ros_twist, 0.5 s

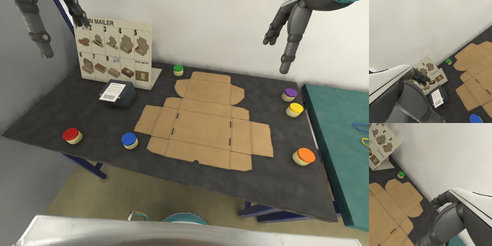R 473 -179 1190, 0 0 -100, 100 0 0, 96, tips 15 -12 123, 21 106 124, 4 106 125. L 406 233 1247, 0 0 -100, -100 0 0, 96, tips 15 12 123, 21 -106 124, 4 -106 125. Base. Head 4 54. Camera 138 4 1367, 58 4 -81, 7 -100 0

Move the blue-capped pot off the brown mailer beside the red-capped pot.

right_twist: {linear: {x: 0.000, y: 0.000, z: 0.000}, angular: {x: 0.00, y: 0.00, z: 0.00}}
right_gripper: {position: 0.096}
right_thumb: {thumb_x: 0.000, thumb_y: 0.000, thumb_z: 0.000}
right_index: {index_x: 0.000, index_y: 0.000, index_z: 0.000}
right_middle: {middle_x: 0.000, middle_y: 0.000, middle_z: 0.000}
left_twist: {linear: {x: 0.000, y: 0.000, z: 0.000}, angular: {x: 0.00, y: 0.00, z: 0.00}}
left_gripper: {position: 0.096}
left_thumb: {thumb_x: 0.000, thumb_y: 0.000, thumb_z: 0.000}
left_index: {index_x: 0.000, index_y: 0.000, index_z: 0.000}
left_middle: {middle_x: 0.000, middle_y: 0.000, middle_z: 0.000}
cmd_vel: {linear: {x: 0.089, y: -0.033}, angular: {z: -0.193}}
head: {pan: 0.00, tilt: 0.00}
